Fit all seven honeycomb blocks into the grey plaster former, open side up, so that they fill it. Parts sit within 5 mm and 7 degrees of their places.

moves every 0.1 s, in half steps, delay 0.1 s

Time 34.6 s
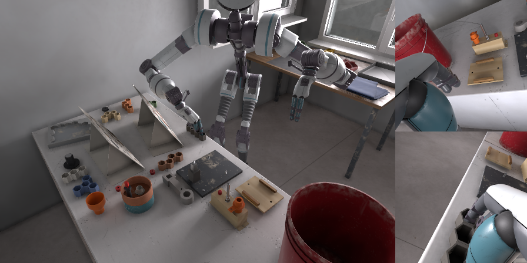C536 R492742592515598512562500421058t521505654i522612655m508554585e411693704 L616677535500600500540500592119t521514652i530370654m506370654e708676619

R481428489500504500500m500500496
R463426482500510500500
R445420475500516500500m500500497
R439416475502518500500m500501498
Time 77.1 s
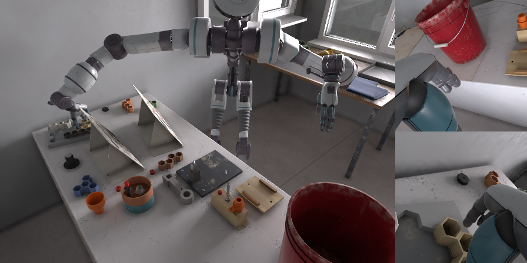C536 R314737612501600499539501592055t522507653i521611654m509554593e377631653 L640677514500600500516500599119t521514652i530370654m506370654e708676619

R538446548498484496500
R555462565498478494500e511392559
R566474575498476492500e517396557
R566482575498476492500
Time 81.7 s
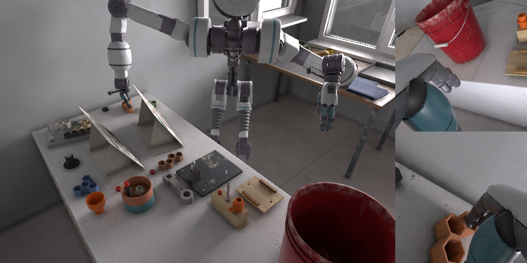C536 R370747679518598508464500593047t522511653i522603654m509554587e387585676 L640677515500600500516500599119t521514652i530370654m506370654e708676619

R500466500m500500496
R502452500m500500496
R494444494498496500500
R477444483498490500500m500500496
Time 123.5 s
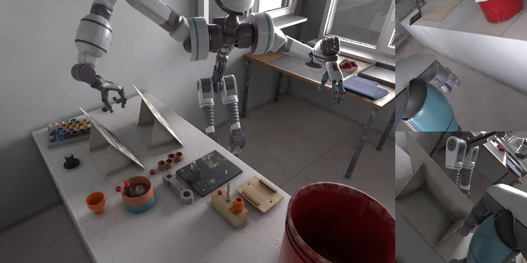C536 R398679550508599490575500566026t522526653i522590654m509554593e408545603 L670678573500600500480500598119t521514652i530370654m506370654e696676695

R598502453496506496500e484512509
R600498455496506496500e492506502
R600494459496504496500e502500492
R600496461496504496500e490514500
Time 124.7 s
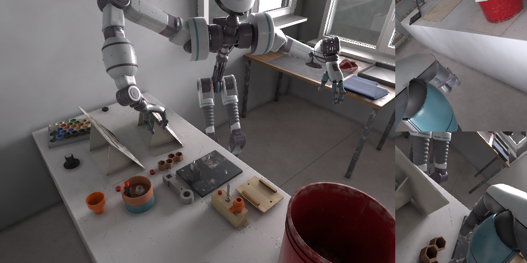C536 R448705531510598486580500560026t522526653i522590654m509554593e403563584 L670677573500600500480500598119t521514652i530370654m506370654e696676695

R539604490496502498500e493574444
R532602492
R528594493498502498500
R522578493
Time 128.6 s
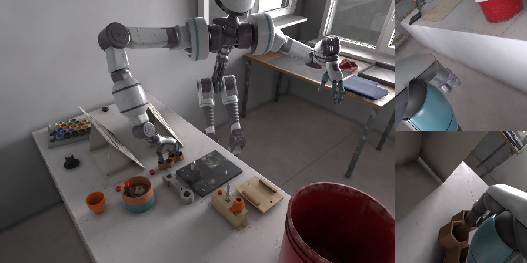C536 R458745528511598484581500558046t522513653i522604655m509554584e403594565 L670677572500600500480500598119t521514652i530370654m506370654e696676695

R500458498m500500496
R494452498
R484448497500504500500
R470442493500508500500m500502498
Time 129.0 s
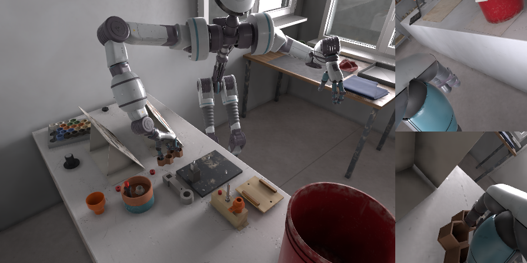C536 R457736527511598484581500558046t522513653i522604655m509554580e402587569 L670678572500600500480500598119t521514652i530370654m506370654e696676695

R457434486500510500500
R445428481500512500500
R439422481502516500500
R435418483502518500500e494446550
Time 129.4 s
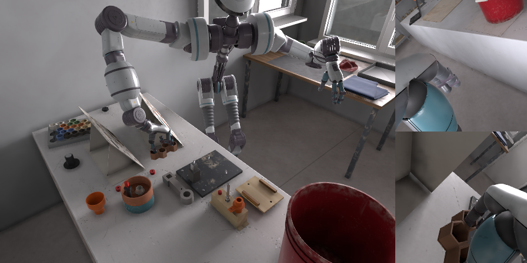C536 R447722524510598483586500551047t522513653i522604655m509556578e398577580 L670677573500600500480500598119t521514652i530370654m506370654e696676695

R433414483500516500500e500444548
R433414485500516502500e502446548
R435414485502518502500e504450546
R437412485502518500500e506450544
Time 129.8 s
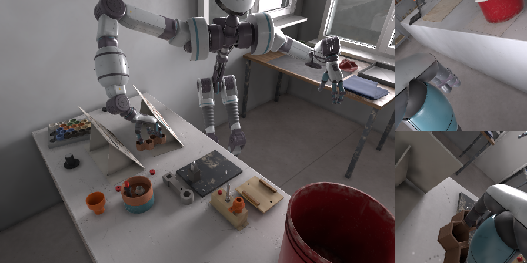C536 R433704521508598482592500540047t522513653i522604655m509556578e397566591 L670678573500600500480500598119t521514652i530370654m506370654e696676695

R437412487500516500500
R435412487500516502500
R432412489500518502500
R428418489500520500500
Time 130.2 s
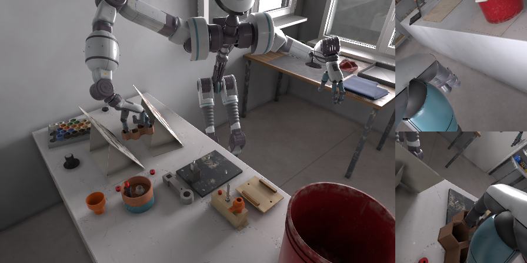C536 R420686518506598481596500528047t522513653i522604655m509556578e399557600 L670677573500600500480500598119t521514652i530370654m506370654e696676695

R424428490500522500500
R414446492502524500500
R404464493502526500500
R396482497500530500500e491506514
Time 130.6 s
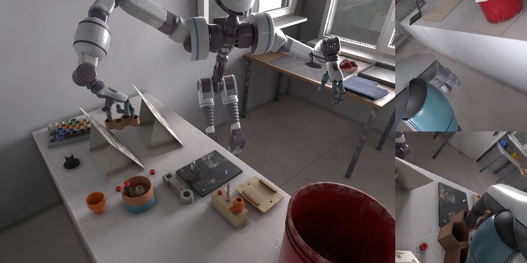C536 R403672516503598481599499512047t522513653i522604655m509556578e398554606 L670677573500600500480500598119t521514652i530370654m506370654e696676695

R392496501500532502500
R390500507500532502500
R391500513500532502500
R395500519500532502500
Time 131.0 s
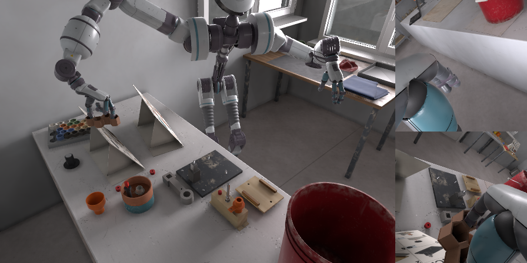C536 R380671516499598481599499489047t522513653i522604655m509556578e395558609 L670677572500600500480500598119t521514652i530370654m506370654e696676695

R397500521500532502500
R399508525500532502500
R400522529500532502500
R404536533500530502500
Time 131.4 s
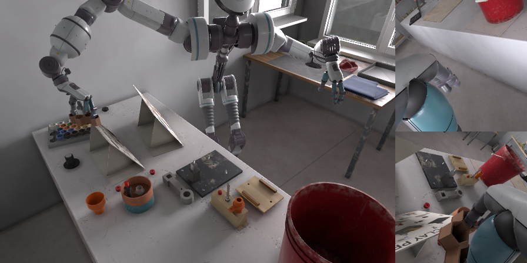C536 R358672521494598482594500466047t522513653i522604655m509556578e391563612 L670677573500600500480500598119t521514652i530370654m506370654e696676695

R408548536500530502500
R412554540500530502500
R414556542500528502500
R416554544500528502500
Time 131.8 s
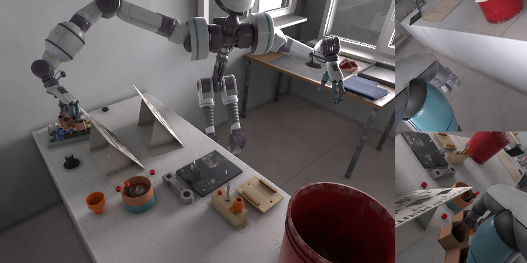C536 R338682529490598484585500447047t521513653i522604655m509556578e385572615 L670677572500600500480500598119t521514652i530370654m506370654e696676695

R420554548500528502500
R421556552500528502500
R425556554500528502500
R425558558500528502500
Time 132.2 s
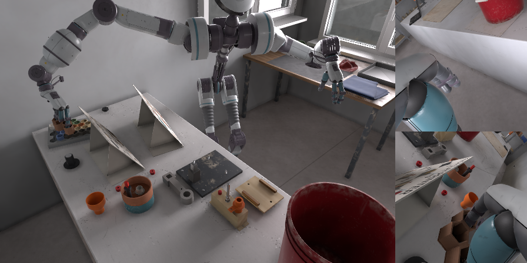C536 R321693539488598486572499431047t521513653i522604655m509556578e380581618 L670677573500600500480500598119t521514652i530370654m506370654e696676695

R427558563500528502500
R431556565500526502500
R431552567500526504500
R432550571500526504500
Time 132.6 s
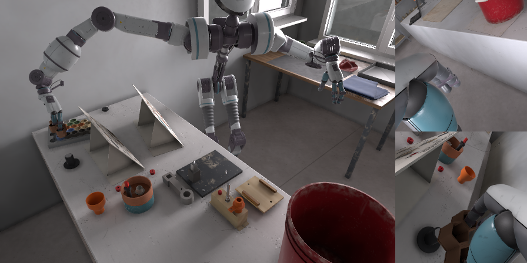C536 R306705552485598489558499418047t521513653i522604655m509556578e376591620 L670677573500600500480500598119t521514652i530370654m506370654e696676695

R434550573500526502500
R436550575500526502500
R438552575502526502500
R440550575502526502500
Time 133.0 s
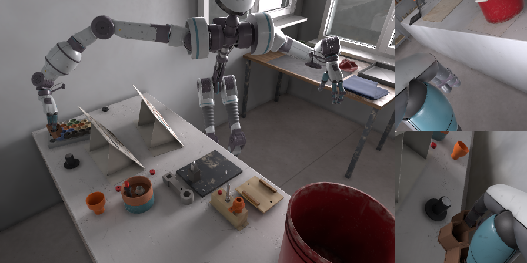C536 R292716567483598491541499409047t521513653i522604655m509556578e373602622 L670677573500600500480500598119t521514652i530370654m506370654e696676695

R442548577502526502500
R446546575500524502500
R452544572500520502500
R463538560502516502500
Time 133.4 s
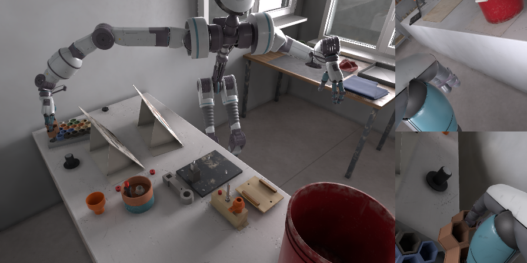C536 R280726582482598495525499403047t521513653i522604655m509556578e372615622 L670677573500600500480500598119t521514652i530370654m506370654e696676695

R472530545502514502500
R483520527
hold
R500502504500502502500
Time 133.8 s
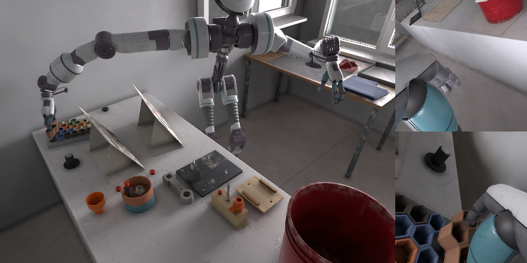C536 R274731590481598497517500402047t521513653i522604655m509556578e372623621 L670677573500600500480500598119t521514652i530370654m506370654e696676695

hold
hold
R498502502
R498506502502500498500
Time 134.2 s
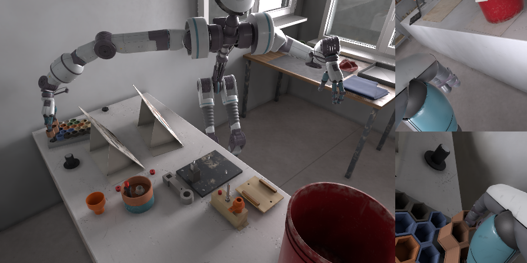C536 R274731591480598496517500401047t521513653i522604655m509556578e372622621 L670677573500600500480500598119t521514652i530370654m506370654e696676695

R500510502
R500508502500498498500
R500508502
R500512500
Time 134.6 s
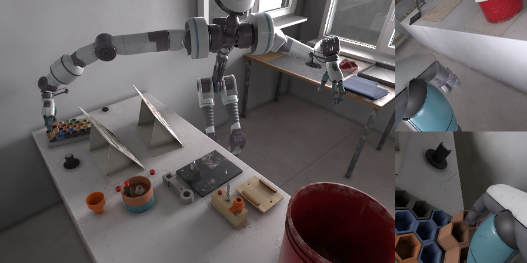C536 R274733591482598497517500402047t521513653i522604655m509556578e372626621 L670677572500600500480500598119t521514652i530370654m506370654e696676695

R500512500
R502512500
R502514500
R500516500
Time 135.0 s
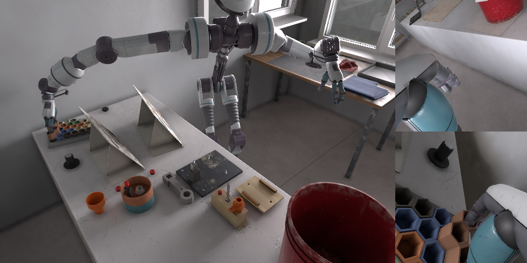C536 R274736591482598497517500402047t521513653i522604655m509556578e372629620 L670677572500600500480500598119t521514652i530370654m506370654e696676695

R500516500
R498514500
R500512500
R500512500
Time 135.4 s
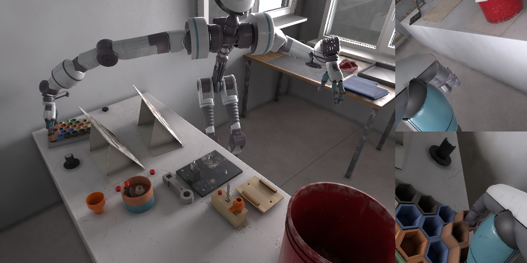C536 R274740591482598497517500402047t521513653i522604655m509556578e372634620 L670677573500600500480500598119t521514652i530370654m506370654e696676695

R498510500
R500514500
R500516500
R500516500
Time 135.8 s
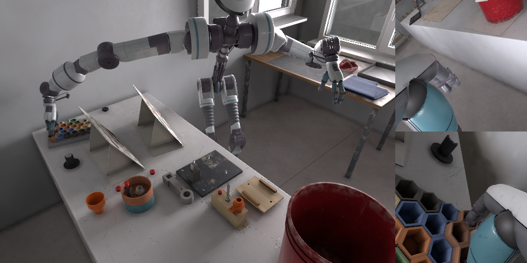C536 R274742591482598497517500402047t521513653i522604655m509556578e373638620 L670677573500600500480500598119t521514652i530370654m506370654e696676695

R500510500
R502508500
hold
hold
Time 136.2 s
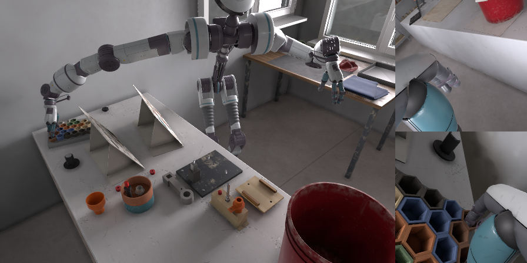C536 R274744591482598497517500402047t521513653i522604655m509556578e373639620 L670677573500600500480500598119t521514652i530370654m506370654e696676695

R500504500t501515499i501485499
Rt501500500i500500501
Rt500499500i500501500
hold
Rt500499500i500500499
hold
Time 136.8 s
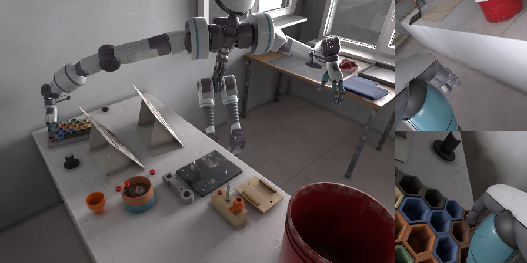C536 R274745591482598497517500402050t521511653i522607655m509556578e373640620 L670677573500600500480500598119t521514652i530370654m506370654e696676695

Rt500495500i500504500m500500501
Rt500492500i500507501m500499506
Rt500494500m500499507
Rt500498500i500501500m500500507
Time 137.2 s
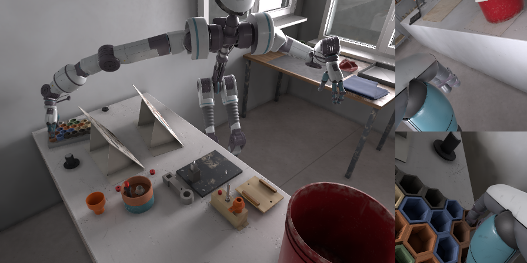C536 R274745591482598497517500402058t521505653i521613655m509555582e373640620 L670677573500600500480500598119t521514652i530370654m506370654e696676695

R500486500i500498500m500500507
R498464500m500500507
R506440502i500499500m500499505
R524426509
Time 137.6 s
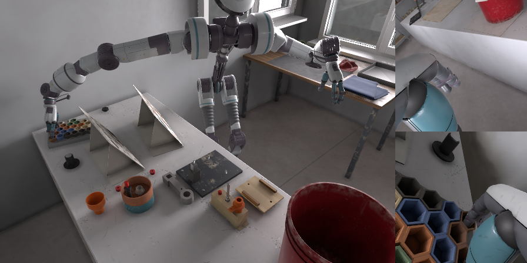C536 R274740591482598497517500401058t521504653i521612655m509555591e372631620 L670677572500600500480500598119t521514652i530370654m506370654e696676695

R545416514m500500501
R563414519500500498500
R571420521
R571430521
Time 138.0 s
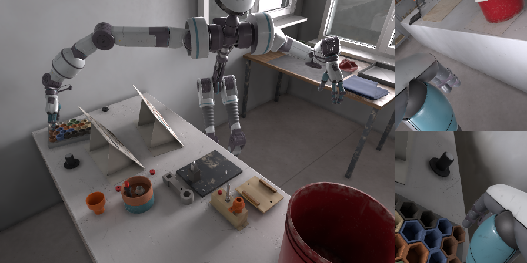C536 R284724594481598497517500401058t521504653i522611655m509555592e374598626 L670677573500600500480500598119t521514652i530370654m506370654e696676695

R561444517
R547458512
R530474507
hold
